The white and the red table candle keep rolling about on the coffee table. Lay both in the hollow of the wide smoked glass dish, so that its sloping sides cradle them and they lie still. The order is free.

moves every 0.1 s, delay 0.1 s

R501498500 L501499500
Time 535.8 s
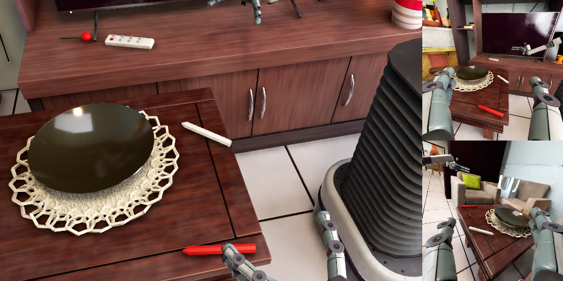C546 R519636511460508409410476537126t500425646i512574647m488574647e630596559 L524617320459508591591501541126t500575645i512426647m488426647e635626306

hold
hold
L501498500
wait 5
R501499498 L501499499
R500500490t500502501i500499501m500499501 L502499494
R499502480t500507503i500495502m500495502 L503499488
R500505465501503498500t500504500i500495500m500495500 L505499481
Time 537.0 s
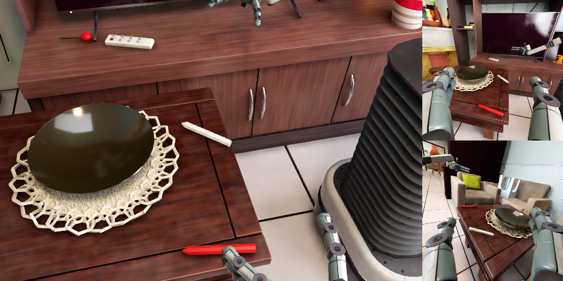C546 R519637509460508409410476537126t500426646i512573647m488573647e630596559 L524617318459508591591501541126t500575645i512426647m488426647e635626305

R501506451503505495500t500505499i500494499m500494499 L507500476
R501506442504509492500t500508498i500492498m500492498 L507499477
R500504439505512489500t500509499i500491499m500491499 L505498483
R501504440506514487500t500508500i500489500m500489500 L503499492
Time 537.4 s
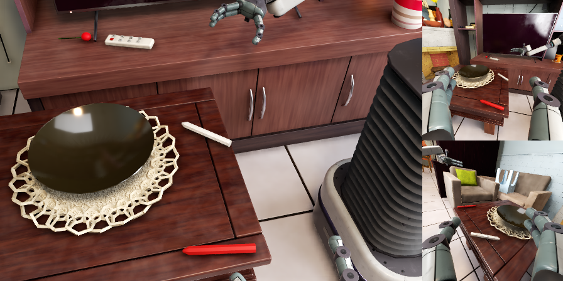C546 R518640484451517415413483547107t500437646i512562647m488562647e633598557 L527618308459508591591501541126t500575645i512426647m488426647e634623302

R500504441507515485500t500507500i500488500m500488500
R499503441507516485500t500506500i500488500m500488500
R498502442507516486500t500506500i500488499m500488499
R499503448507515487500t500507499i500488493m500488493e451501501
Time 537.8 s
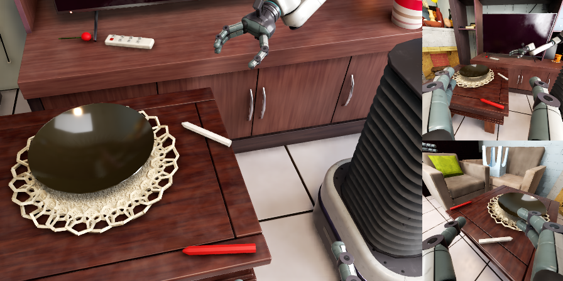C546 R517643459439536430423496564085t500445646i512547646m488547646e622595560 L527618308459508591591501541126t500575645i512426647m488426647e634623302

R500503456507513488500t500507499i500494497m500494497e458515491
R501504458506512488500t500508498i500494492m500494492e470537477
R502503452506513487500t500509495i500496493m500496493e476559457
R502502446507514486500t500510491i500496493m500496493
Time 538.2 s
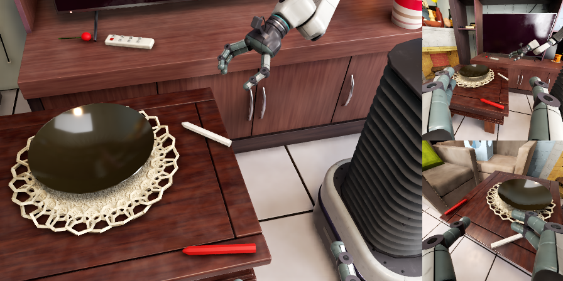C546 R516645442435551444435501576067t500454644i512538640m488538640e611603555 L527618308459508591591501541126t500575645i512426647m488426647e634623302

R501501441508515485500t500510488i500496493m500496493 L501498500
R498503440508516484500t500508491i500495495m500495495
R498506440508516484500t500502497e462541406
R499508441508516484500t500500499e465525407
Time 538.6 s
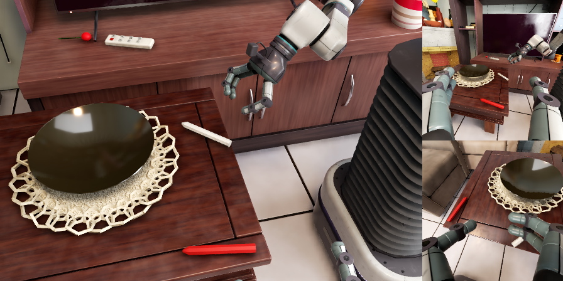C546 R515647417438570464454505589049t500466632i512532631m488532631e599631524 L527618307459508591591501541126t500575645i512426647m488426647e634622302

R499509440508516484500t500501497e469514404
R500508440507516485500t500503498e475503406
R500509439507516485500t500502502i500497499m500497499e479492408
R500509441507516486500t500499502i500500499m500500499e484482415
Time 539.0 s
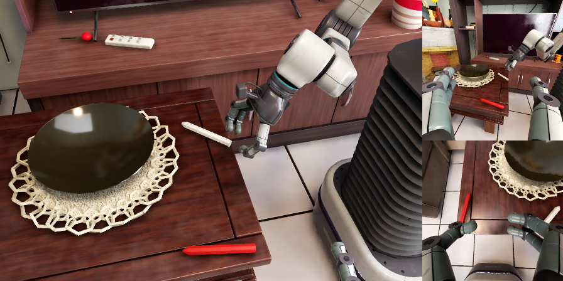C546 R515653389452587489480501598046t500468631i512530631m488530631e584636475 L527618307459508591591501541126t500575645i512426647m488426647e634623302

R498510441506514488500t500500499i500501500m500501500e486474422
R496513442504510490500e485468433
R494520449502506493500t500501498e486468448
R492525458501503497500e491471459
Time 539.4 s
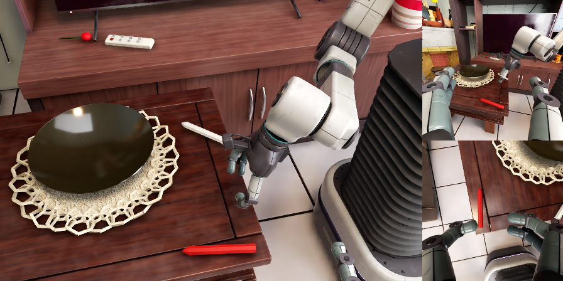C546 R513660364465594503496495600046t500468630i512531631m488531631e578624446 L527618307459508591591501541126t500575645i512426647m488426647e634623302

R492524474500501499500
R493520488
R496513498498500500500
hold
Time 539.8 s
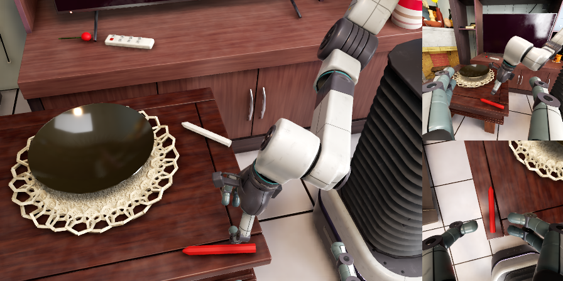C546 R511668356466594504498495600046t500468630i512531631m488531631e578618438 L527618308459508591591501541126t500575645i512426647m488426647e634623302

hold
hold
R500499502
hold
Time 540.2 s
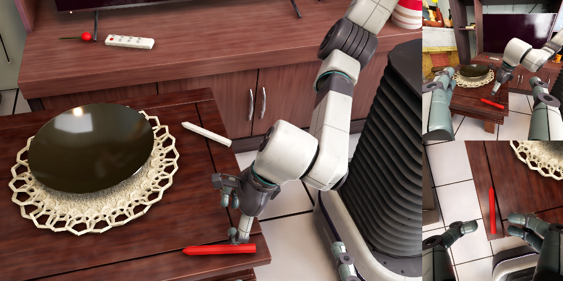C546 R510668356466594503497496600046t500468630i512531631m488531631e578619439 L527618308459508591591501541126t500575645i512426647m488426647e634623302

R500498503 L501497502
R501497502 L501496502
hold
R501498501
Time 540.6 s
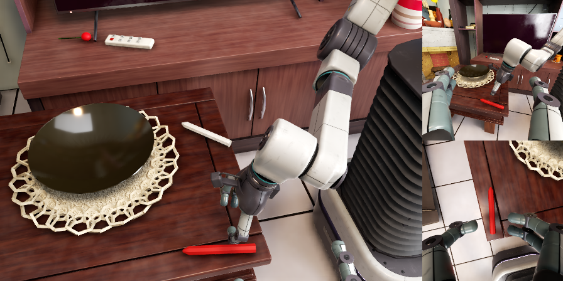C546 R510668357466594503497496600046t500468630i512531631m488531631e578619439 L527617308459508591591501541126t500575645i512426647m488426647e634623302

hold
L501499501
R499503502e496503499 L501504499e496505500
R499512503500500499500e494515499 L501513499500500499500e496515499
R500523503e494528499 L500522500e496526499
R500528501e494534499 L500527501e497531499
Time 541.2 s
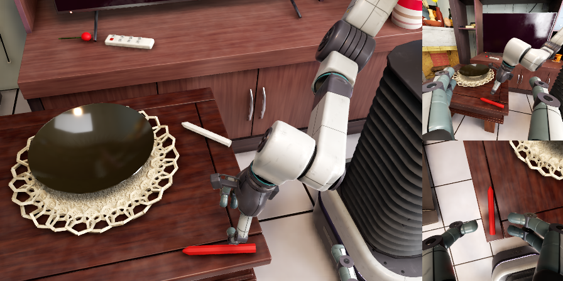C546 R510673358467594503497496600046t500468630i512531631m488531631e576626440 L527622307459508591591500541126t500575645i512426647m488426647e634629302

R500526500500500500500e494534499 L500525501500500500500e497531498
R501520500e494532498 L501520501e497529497
R501518501e494532498 L502517501e497528497
R501518502e493532498 L502518501e498529496
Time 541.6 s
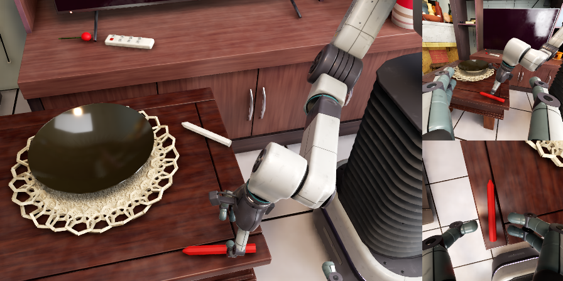C546 R510685357467594503497495600046t500468630i512531631m488531631e574641440 L527634307459509591591500541126t500575645i512426647m488426647e634642301

R500517501e493533498 L501517501e497529496
R499514501e492532497 L500514501e497528495
R500509501500500501500e492531497 L501509501500500501500e497527494
R499500500e492522497 L502500501500500502500e497519494
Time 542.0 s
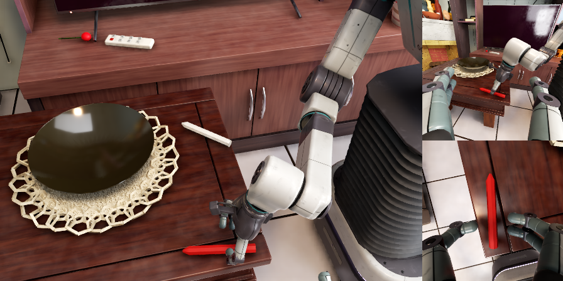C546 R510692358467594503497496600046t500468630i512531631m488531631e573652440 L527641307459509591591499541126t500575645i512426647m488426647e634651300

R500495500500500501500 L502495501
hold
hold
R501502501500500500500
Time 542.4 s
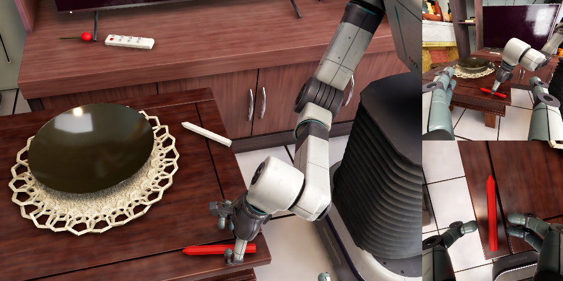C546 R510691357466594503497496600046t500468630i512531631m488531631e571658440 L527640307459508591591501541126t500575645i512426647m488426647e635656298

Rt500499500
R498505501t500500501i500499500m500499500
R496512501t500502500i500497499m500497499
R493519501t500499500i500499500m500499500
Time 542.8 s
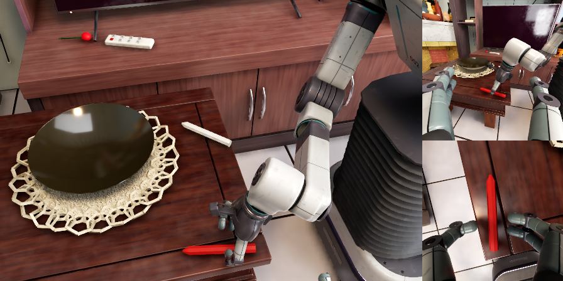C546 R509693357466594503497496600046t500468630i512531631m488531631e571658440 L527641307459508591591501541126t500575645i512426647m488426647e635656298

R491524501t500501499i500498499m500498499
R492521500t500503499i500498500m500498500
R496513500t500504499i500499500m500499500
R499505500t500506499i500497500m500497500
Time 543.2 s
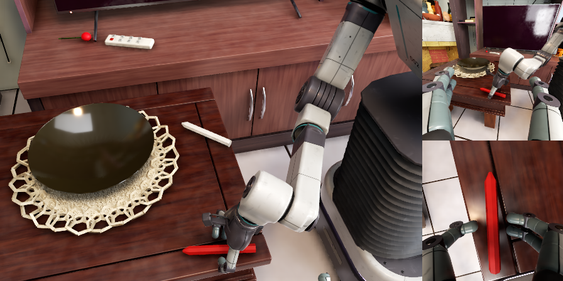C546 R506702357466594504498495600042t500470629i512528630m488528630e571658440 L527641307459508591591501541126t500575645i512426647m488426647e635656298

Rt500500501i500500501m500500501
Rt500499501m500500501
R500500501t500501501i500497501m500497501
Rt500504500i500495500m500496501
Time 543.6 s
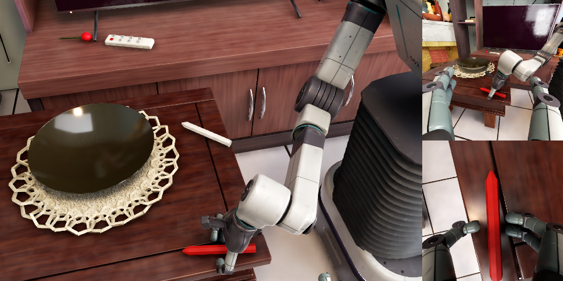C546 R505703357466594503497495600039t500472630i512528631m488528630e571658440 L527641307459508591591501541126t500575645i512426647m488426647e635656298

Rt500505500i500495500m500496501
Ri500494500m500495501
Rt500503500i500495500
Ri500495500m500495501
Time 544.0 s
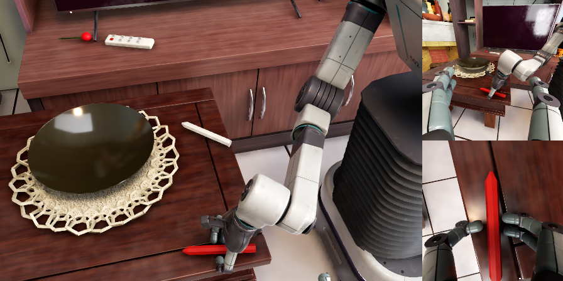C546 R505703357466594503497495600029t500476630i512521631m488524630e570658440 L527641307459508591591501541126t500575645i512426647m488426647e635656298

Rt500503500i500495500m500495501
Rt500503500i500495500
Rt500504500i500495500m500496501
Rt500499500i500495500m500496501
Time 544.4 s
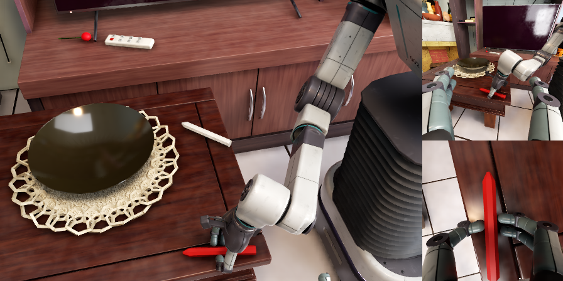C546 R505703357466594503497495600020t500480630i512515631m488519630e570658440 L527641307459508591591501541126t500575645i512426647m488426647e635656298

Ri500499500m500496501
Rt500498499m500496500
Rm500496500
Rm500496501
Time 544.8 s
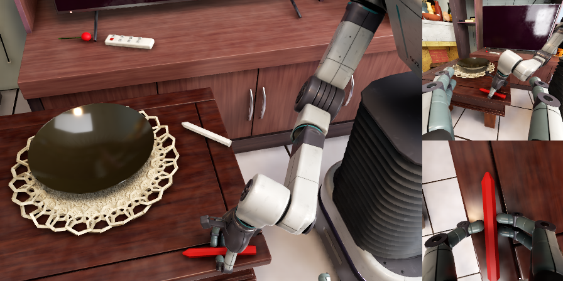C546 R505703357466594503497495600019t500478630i512514631m488515630e570658440 L527641307459508591591501541126t500575645i512426647m488426647e635656298

R501499501m500496501
R501497501m500496501
R501492502t500504499i500498499m500501500
R499482502t500507498i500496498m500499499e494496499
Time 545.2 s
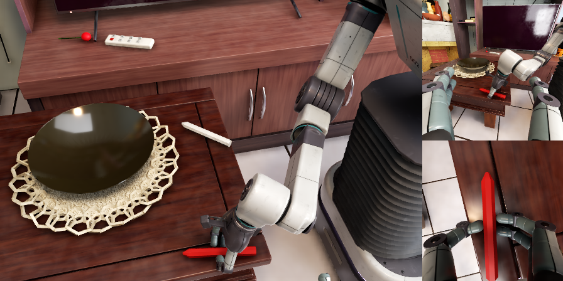C546 R505702357466594503497496600018t500478630i512514631m488512631e571658440 L527641307459508591591501541126t500575645i512426647m488426647e635656298

R497471503t500508497i500495497m500498497e491494499
R494461506t500505498i500497498
R493459508500500499500i500496499m500495498
R494465508t500504499i500496499
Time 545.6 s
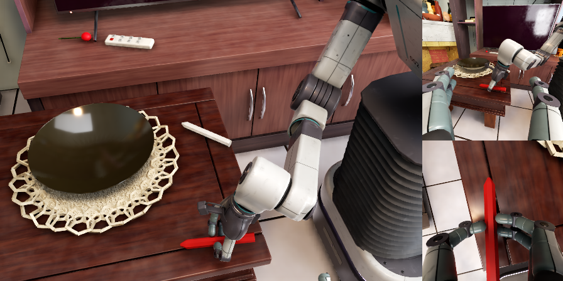C546 R503691359466594503497496600014t500481629i512512630m488513630e568657440 L527641307459508591591501541126t500575645i512426647m488426647e635656298

R495475506
R497487504
Rt500503499
Rt500504498
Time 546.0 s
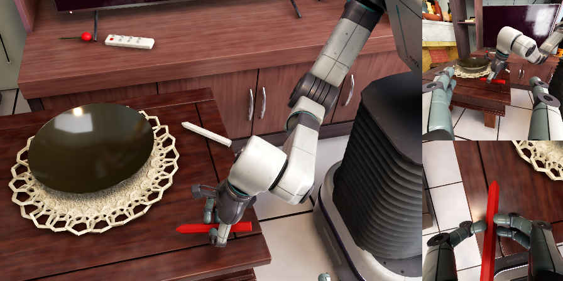C546 R501682361467594503497496600012t500482630i512509629m488512630e566655439 L527641307459508591591501541126t500575645i512426647m488426647e635656298

Ri500499500m500495498
Rt500503498m500496498
hold
R501498500t500504498
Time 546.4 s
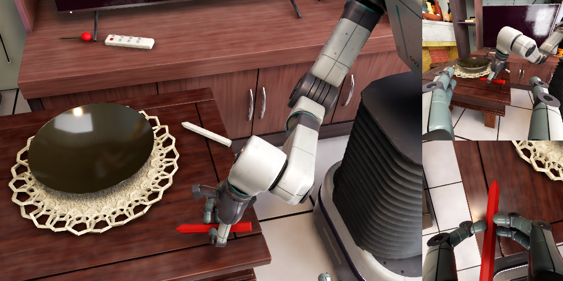C546 R501682361467594503497496600012t500482630i512509629m488512630e566655439 L527641307459508591591501541126t500575645i512426647m488426647e635656298

Rt500505498m500495498
R501498500
Rt500506497i500498499m500494497
Rm500493497
hold
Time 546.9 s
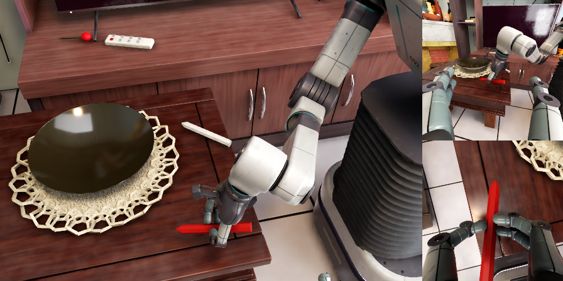C546 R502682361467594503497496600011t500482630i512508629m488512630e566655439 L527641307459508591591501541126t500575645i512426647m488426647e635656298

R497497504
R491495508
R480492517500499500500e486497510
R468489527500498501500t500505498i500500501m500494498
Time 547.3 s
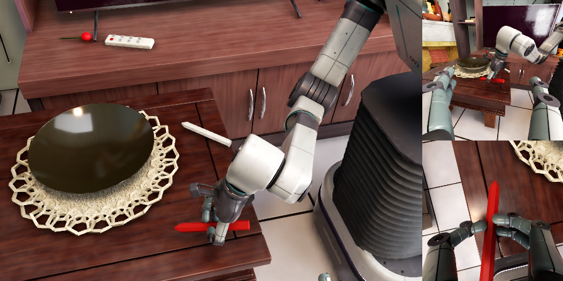C546 R499681363467594503497496600011t500482630i512507629m488512631e563655441 L527641307459508591591501541126t500575645i512426647m488426647e635656298

R460488534500497501500t500504498m500495498
R458488536499497500500
R457488536499496500500e478492520
R456488537500496501500e476490520 L501498501
